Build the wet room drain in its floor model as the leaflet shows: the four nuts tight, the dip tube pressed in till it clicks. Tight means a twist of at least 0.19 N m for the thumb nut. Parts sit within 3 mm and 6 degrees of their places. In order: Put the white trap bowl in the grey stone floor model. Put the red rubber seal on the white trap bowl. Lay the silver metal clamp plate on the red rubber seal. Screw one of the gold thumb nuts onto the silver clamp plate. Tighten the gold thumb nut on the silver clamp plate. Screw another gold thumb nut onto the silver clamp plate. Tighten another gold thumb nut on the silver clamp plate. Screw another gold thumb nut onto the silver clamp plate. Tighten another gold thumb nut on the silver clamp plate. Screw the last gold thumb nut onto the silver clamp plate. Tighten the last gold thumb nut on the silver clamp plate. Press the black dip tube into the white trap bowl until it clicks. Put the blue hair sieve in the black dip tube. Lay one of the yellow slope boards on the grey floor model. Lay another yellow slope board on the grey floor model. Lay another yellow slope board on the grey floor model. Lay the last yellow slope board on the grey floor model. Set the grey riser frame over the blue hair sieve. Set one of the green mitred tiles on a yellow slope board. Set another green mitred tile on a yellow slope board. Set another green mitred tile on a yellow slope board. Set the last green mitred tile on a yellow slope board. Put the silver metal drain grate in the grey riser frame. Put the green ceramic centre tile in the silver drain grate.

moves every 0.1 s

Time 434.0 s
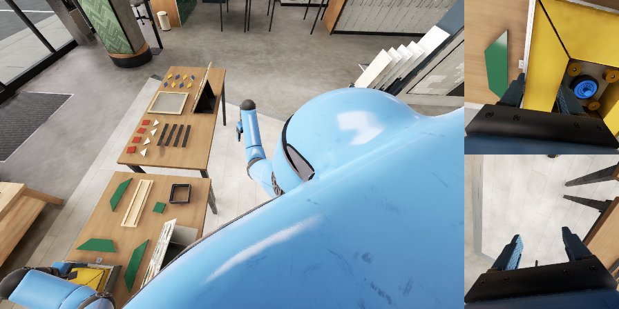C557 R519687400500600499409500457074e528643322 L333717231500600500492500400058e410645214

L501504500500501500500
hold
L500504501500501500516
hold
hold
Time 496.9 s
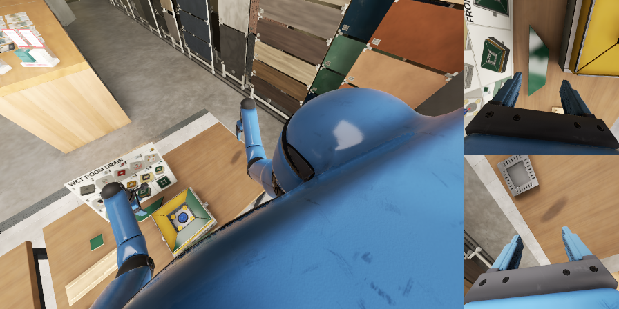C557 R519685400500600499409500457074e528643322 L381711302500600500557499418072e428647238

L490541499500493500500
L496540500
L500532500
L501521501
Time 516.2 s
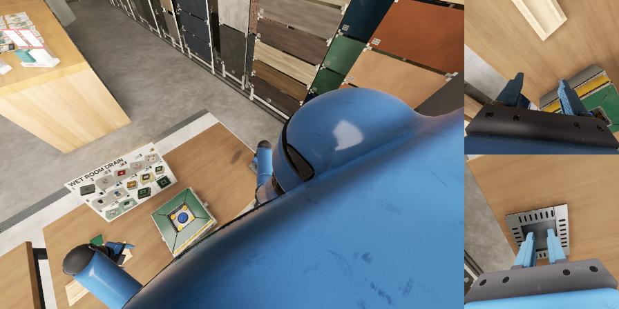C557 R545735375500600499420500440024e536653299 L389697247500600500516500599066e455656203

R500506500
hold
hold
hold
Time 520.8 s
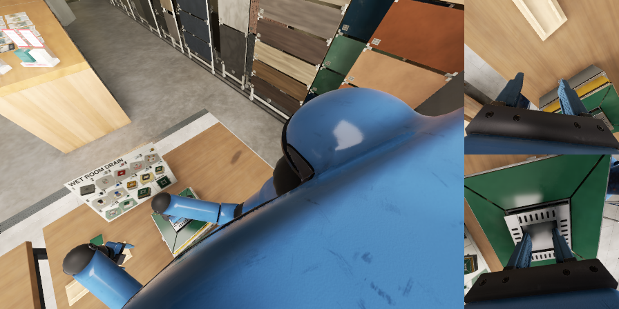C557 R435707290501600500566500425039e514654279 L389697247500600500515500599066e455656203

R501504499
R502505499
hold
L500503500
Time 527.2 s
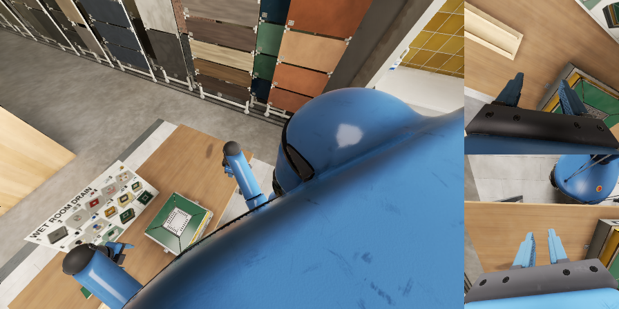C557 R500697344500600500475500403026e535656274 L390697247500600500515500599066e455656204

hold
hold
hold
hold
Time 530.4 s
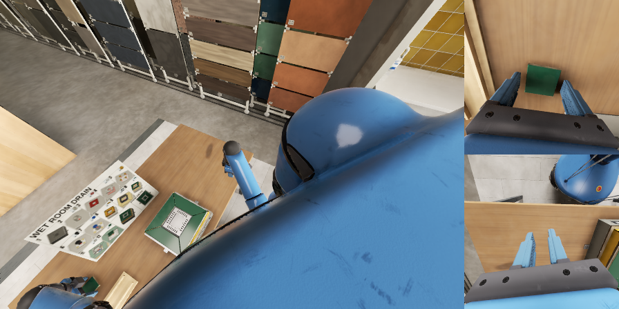C557 R500696344500600499475499403026e534656274 L336735218500600500418499557076e410645210

hold
hold
L501504500500500500460
L501504500500500500460
L500503500500500500460
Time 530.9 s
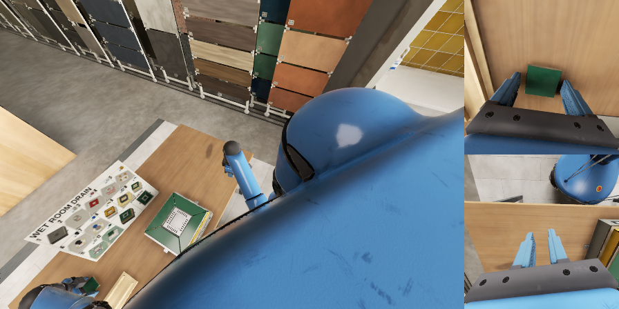C557 R500696344500600499475499403026e534656274 L337735218500600500418499557076e409645210

L500503500
L500504500500500500460
L500504500500500500490
L500502500500500500490
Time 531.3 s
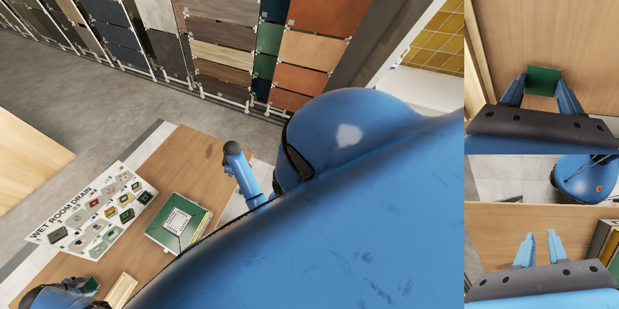C557 R500696344500600499475499403026e534656274 L336735218500600500418500557057e409645210

L500493500500500500490
L500484500
L501483500
L501488501
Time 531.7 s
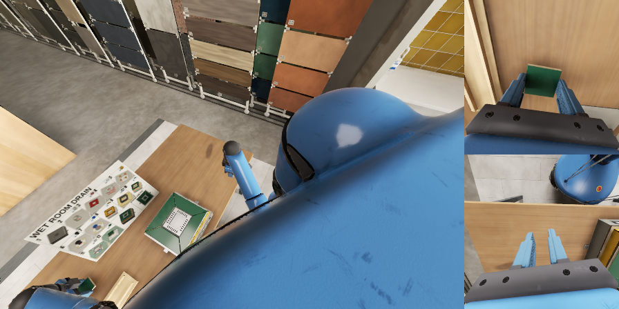C557 R500696344500600499475499403026e534656274 L337728218499600500418499557057e413647210

L500496501
L499501500
hold
hold
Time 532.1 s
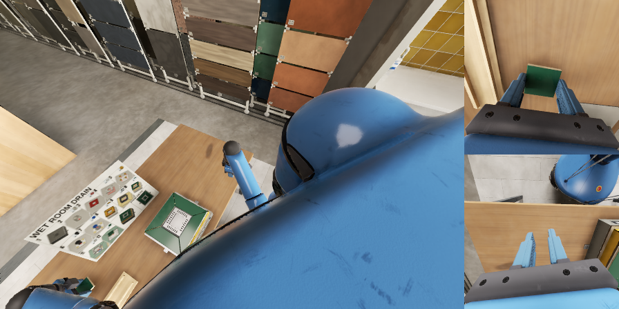C557 R500696344500600499475499403026e534656274 L337726218500600500418500557057e413647210

hold
hold
L510500506500504500500
L520496513500508500500
L531492519500512500500
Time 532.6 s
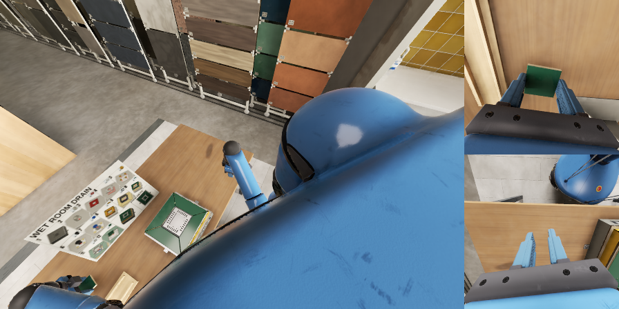C557 R500696344500600499475500403026e534656274 L341725221499600500421499561057e419649210

L538488524500516500500
L544487527500518500500
L546487529500519499500
L546487529500519499500
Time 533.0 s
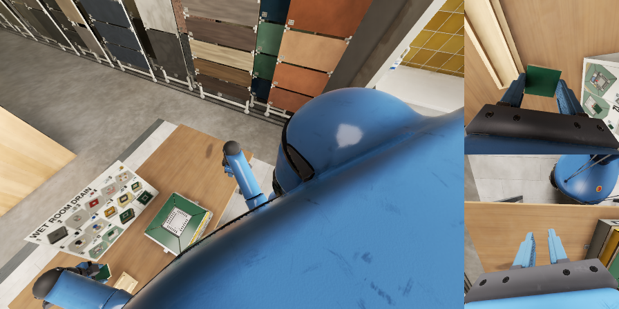C557 R500696344500600499475499403026e534656274 L359717232499600500440499580057e436654210

L545487529500519499500
L546487530500519499500
L546486530500519499500
L547486529500519499500
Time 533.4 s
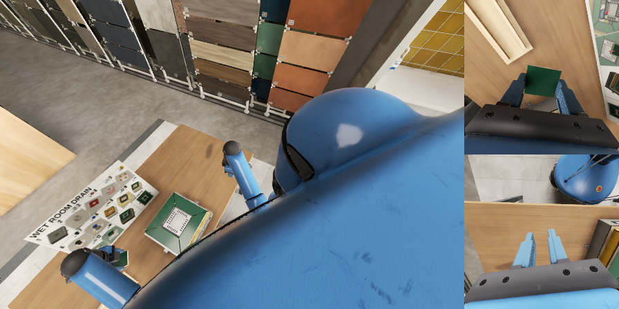C557 R500696344500600499475499403026e534656274 L379709245499600499466500594057e449656207

L547488529501519499500
L547491531501520499500
L548493532500520499500
L546497534500520499500
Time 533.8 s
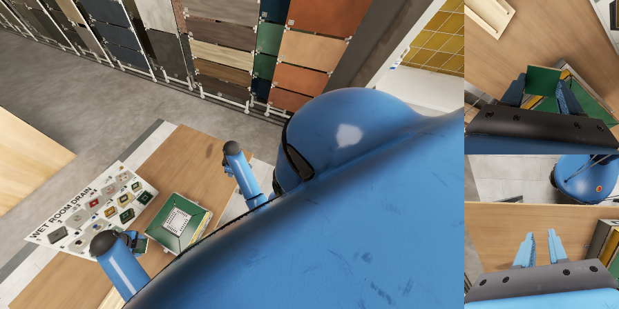C557 R500696344500600499475499403026e534656274 L400703259499600500495500600057e455656202

L545502536500521499500
L544506538501521499500
L543509537501520499500
L538510532500518499500
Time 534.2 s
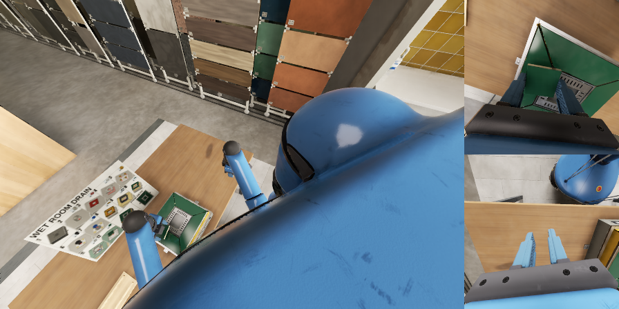C557 R500696344500600499475499403026e534656274 L419704275499600500527501596057e453656203

L532509528500515499500
L525509522501512499500
L517509515501509499500
L509510508
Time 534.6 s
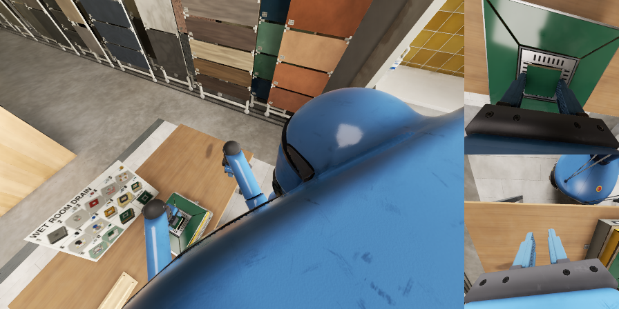C557 R500696344500600499475499403026e534656274 L431706284500600500544500590057e451656207

L503511504500502500500
L501509501
hold
L500504500
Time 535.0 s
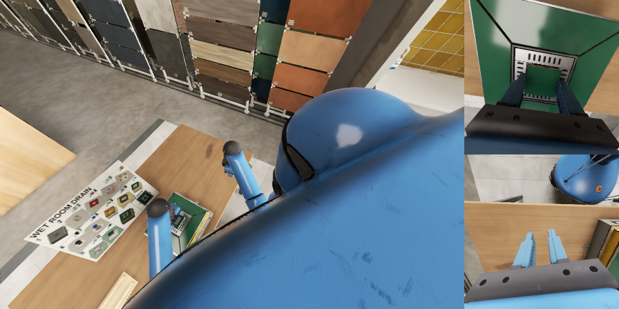C557 R500696344500600499475499403026e534656274 L432708285500600500546500589057e451656208

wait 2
L500504499500499500500
L500504499500498500500
L500504499
hold
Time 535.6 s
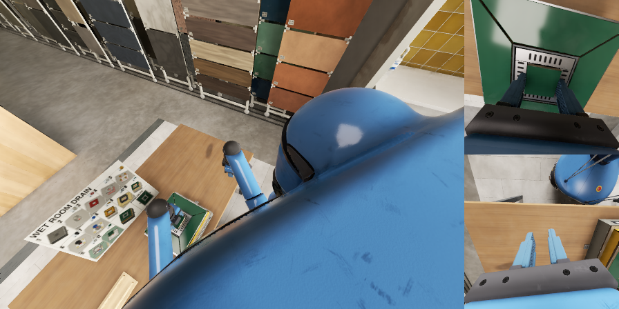C557 R500696344500600499475499403026e534656274 L431708285500600500544500590057e451656208

hold
hold
L499504499500500499500
hold
hold
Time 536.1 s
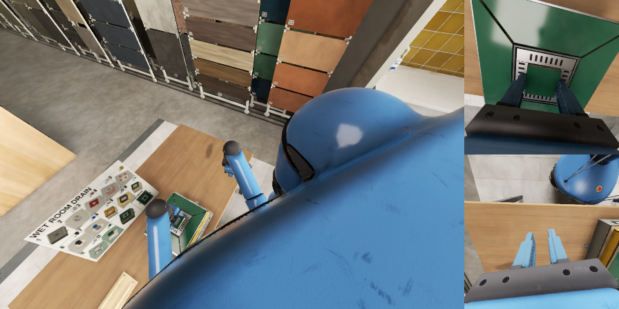C557 R500696344500600499475499403026e534656274 L431708285501600500544500590057e451656207

hold
L501503500
L501503500501501501500
hold
hold
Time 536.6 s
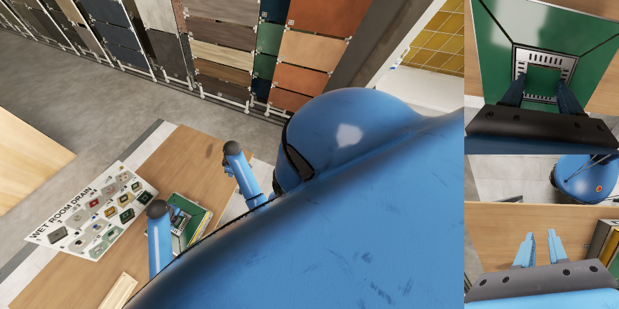C557 R500696344500600499475499403026e534656274 L431708285500600501545499589057e451656207

hold
L500508499499499500500
L500511499
L500508500
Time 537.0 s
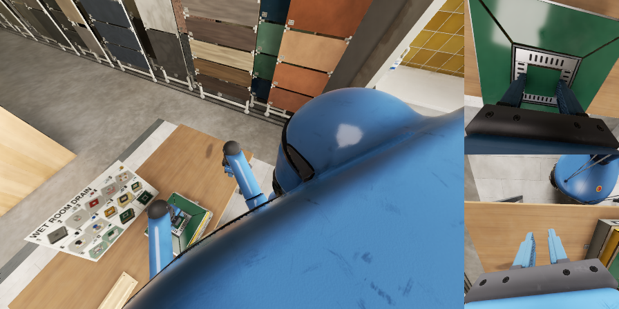C557 R500696344500600499475499403026e534656274 L431710284500600500544500590057e451656207

L500505500
hold
hold
L500504500500500500515
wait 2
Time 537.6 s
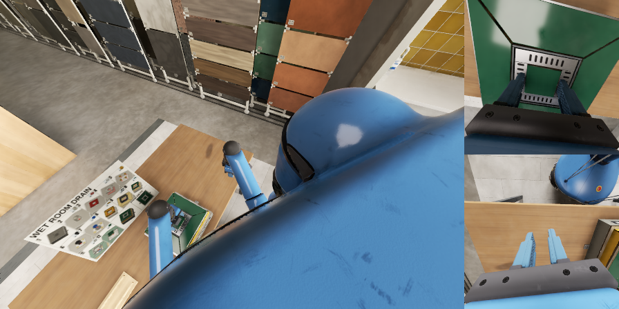C557 R500696344500600499475499403026e534656274 L431711284500600500544500590062e451656207

hold
L500502500
L500498500
L500492500
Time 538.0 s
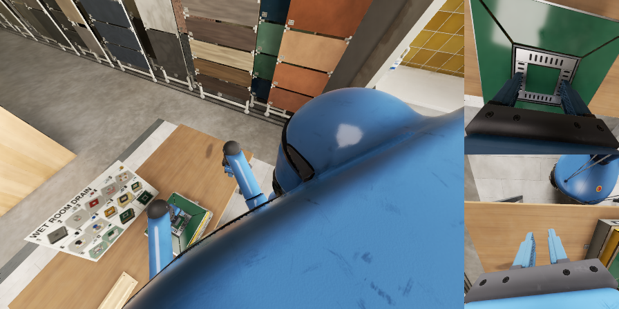C557 R500696344500600499475499403026e534656274 L431709284500600500544500590072e451656207

L500485500
L500480500
L501477500
L501476500500500500522
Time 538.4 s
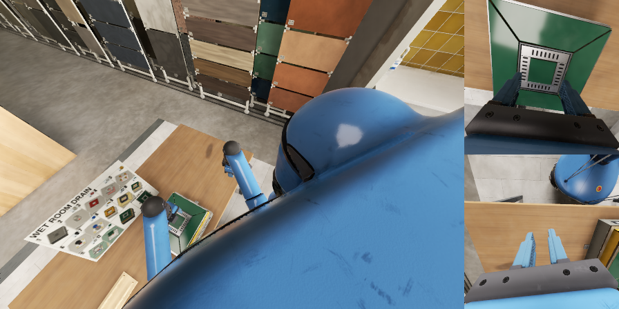C557 R500696344500600499475499403026e534656274 L432698285500600500544500590072e451656208

L500482500
L500490500
L500497500
hold
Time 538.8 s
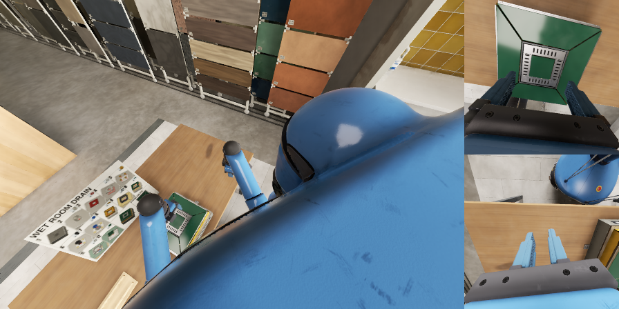C557 R500696344500600499475499403026e534656274 L432692285500600500544500590094e451656210

hold
hold
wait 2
R500504500500500500534 L497504490500496500500
L492503479500492500500
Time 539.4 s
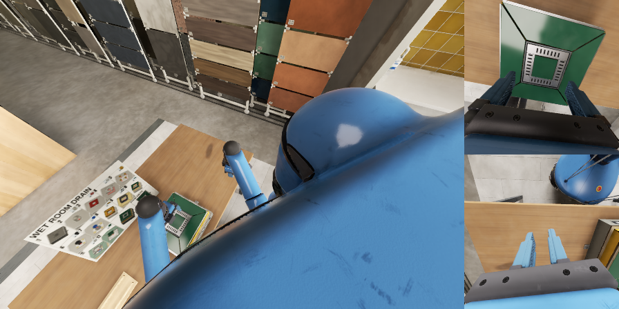C557 R500696344500600499475499403026e534656274 L430692281500600500540500591094e451656208

R500505499 L488504467500489500500
R500507499 L485504458500486500500
L483503452500483500500
L483502451500482500500
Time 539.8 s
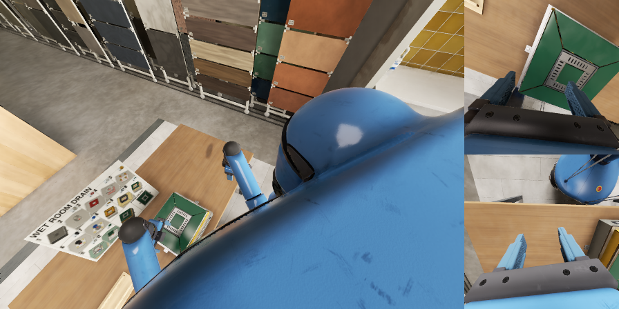C557 R500697344500600499475499403060e534656274 L424692263501600501519499598094e456655195

L484503452499483500500
L485503455499484500500
L487503462500486501500
L489504470499489501500
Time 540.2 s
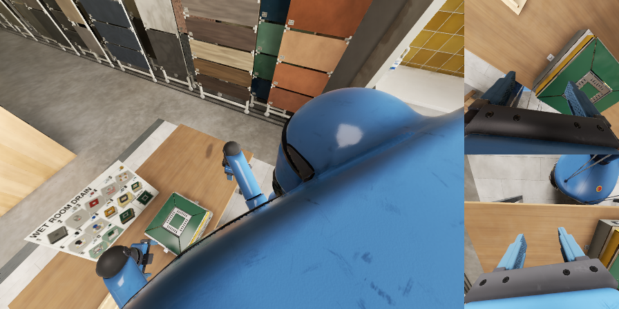C557 R500697344500600499475499403060e534656274 L418692246501600501498499600094e468652186

L492504480499493500500
L495504487499495500500
hold
hold
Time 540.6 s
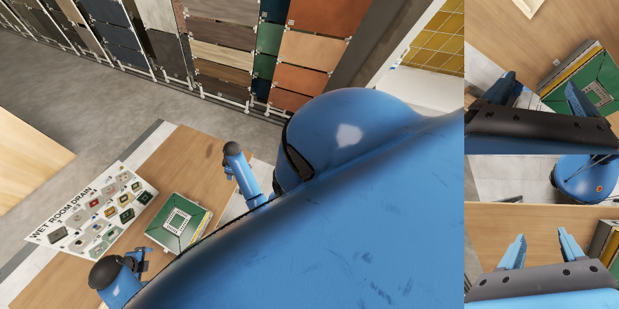C557 R500697344500600499475499403060e534656274 L416692240501600500489500599094e472651186

L500504500
hold
hold
hold
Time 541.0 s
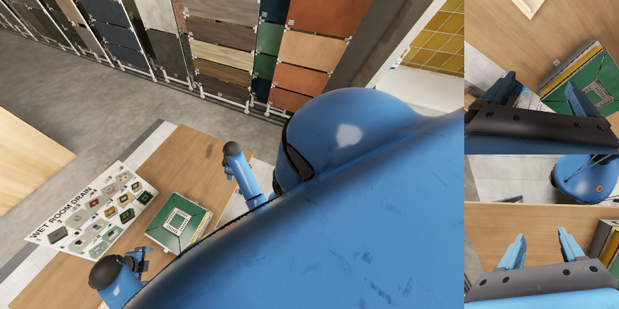C557 R500697344500600499475499403060e534656274 L416692240501600500489500599094e472651186

hold
hold
hold
hold
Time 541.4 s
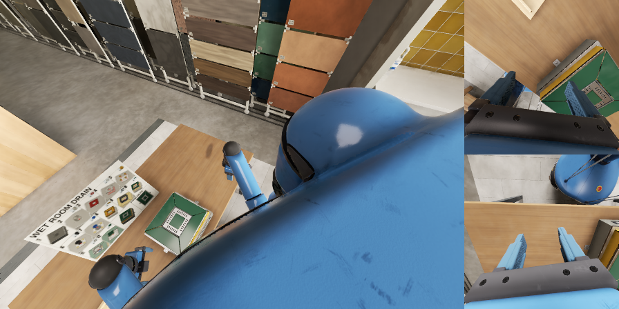C557 R500697344500600499475499403060e534656274 L416692240501600500489500599094e472651186

done
